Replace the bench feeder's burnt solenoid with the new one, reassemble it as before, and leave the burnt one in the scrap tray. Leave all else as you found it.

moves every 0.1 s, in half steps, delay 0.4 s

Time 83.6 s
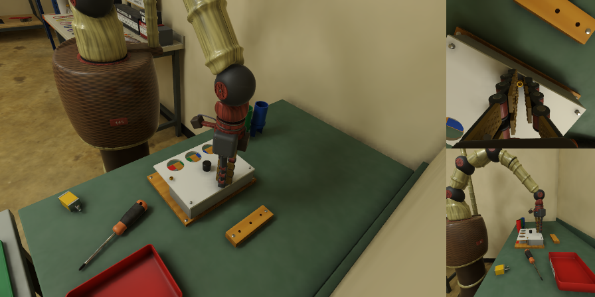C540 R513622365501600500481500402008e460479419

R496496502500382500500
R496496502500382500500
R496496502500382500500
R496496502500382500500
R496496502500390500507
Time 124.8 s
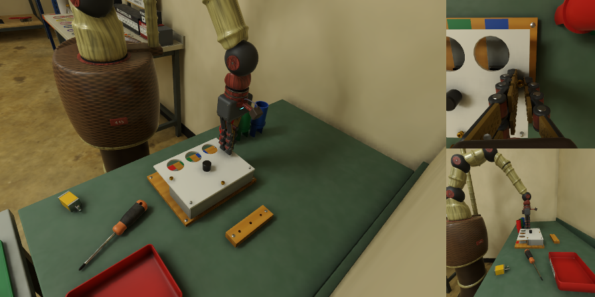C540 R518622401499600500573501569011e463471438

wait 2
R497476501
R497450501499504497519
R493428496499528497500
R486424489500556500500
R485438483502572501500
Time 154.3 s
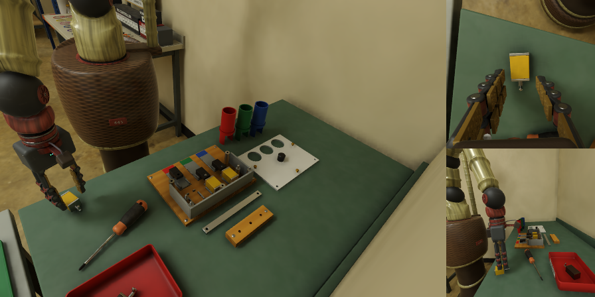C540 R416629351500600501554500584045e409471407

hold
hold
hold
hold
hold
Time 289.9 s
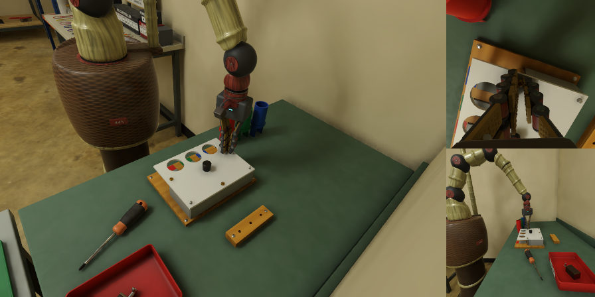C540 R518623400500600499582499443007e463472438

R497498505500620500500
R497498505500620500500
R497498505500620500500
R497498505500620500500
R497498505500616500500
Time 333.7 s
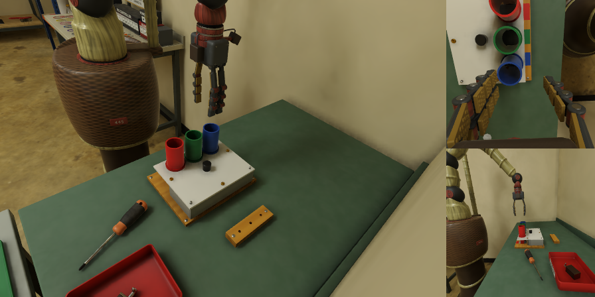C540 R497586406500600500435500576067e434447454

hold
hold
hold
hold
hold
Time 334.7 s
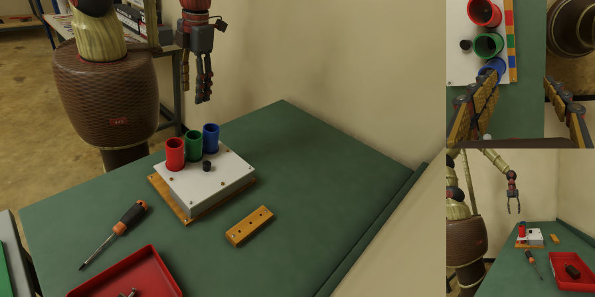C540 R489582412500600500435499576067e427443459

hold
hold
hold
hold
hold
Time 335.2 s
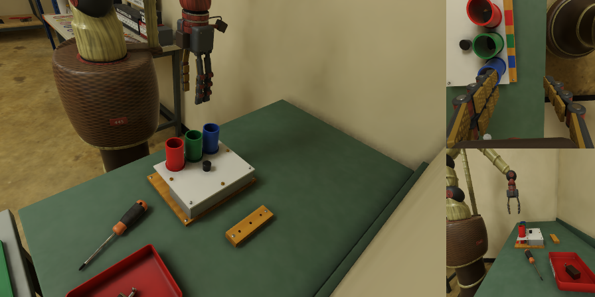C540 R489582412500600500435499576067e427443459

hold
hold
hold
hold
hold
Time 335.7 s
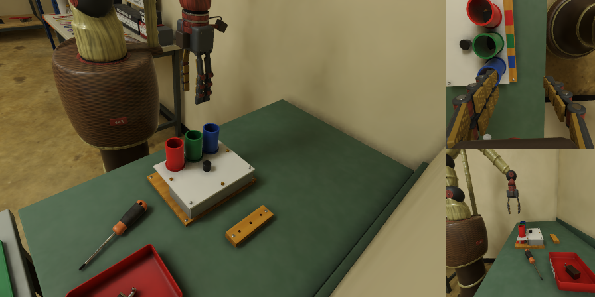C540 R489582412500600500435499576067e427443459

done
